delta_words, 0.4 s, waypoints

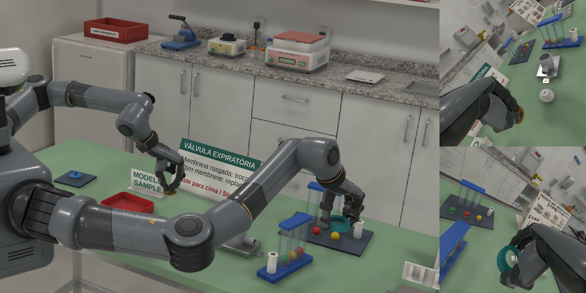R 326 670 1337, 0 100 0, 83 0 56, 49, tips 17 12 123, 26 79 125, 6 78 125, -14 42 57. L -93 736 1624, 1 100 0, -93 1 -36, 2, tips 17 -38 123, 24 -54 124, 6 -58 124, -14 -42 57. Base. Camera 859, 2 35 94, 100 -7 0

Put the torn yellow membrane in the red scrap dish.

R right 0 tipaway 0 close 15t503530494i499484497m500485496r500499501 L left 101 down 11 away 59 ccw 8 tipleft 1 close 2t501491497i500503499m500506497r500500500 B500500500
